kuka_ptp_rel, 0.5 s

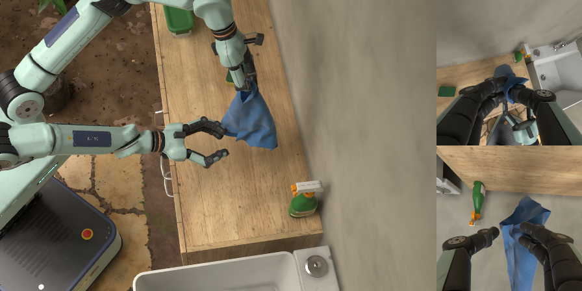R joints -58 67 -5 82 -159 28 55, 589 477 1057, 64 68 -36, -72 69 1, 39, tips 0 -32 177, 15 30 178, -15 30 178. L joints 70 39 99 66 -103 112 89, 607 566 1273, 41 0 -91, 51 -83 24, 0, tips 0 2 174, 15 -11 178, -15 -10 175. Torso joints 528. Camera 1002 -119 2509, -25 36 -90, 81 59 1

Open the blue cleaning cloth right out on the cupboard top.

R: PTP_REL {A1 0.16, A2 4.65, A3 -2.68, A4 -10.87, A5 4.13, A6 -7.99, A7 0.67}
R: GRIP(39.2)
L: PTP_REL {A1 0.08, A2 -0.06, A3 0.08, A4 0.07, A5 0.03, A6 0.01, A7 0.03}
